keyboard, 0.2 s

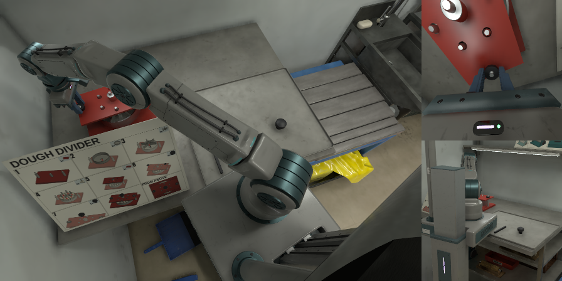R -453 698 466, 0 100 0, 5 0 -100, 29. Base. Camera 809, 2 90 43, 100 -2 0

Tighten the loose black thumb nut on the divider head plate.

> e1 x10
